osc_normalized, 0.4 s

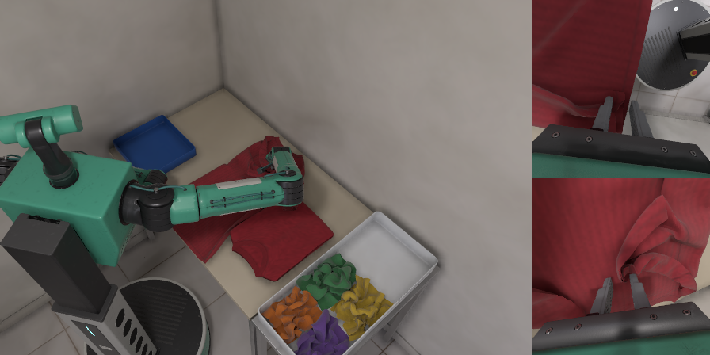R 641 -494 33, 36 15 -92, 52 78 34, 28. L 330 -92 26, 0 0 -100, -79 62 0, 28. Base. Camera -559 -712 1543, 60 13 -79, 21 -98 0

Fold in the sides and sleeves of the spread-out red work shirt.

[-0.075, -0.071, 0.238, -0.005, 0.000, 0.001, 0.49, 0.021, 0.018, 0.204, 0.000, 0.002, 0.035, 0.49, 0.000, 0.000, 0.000]
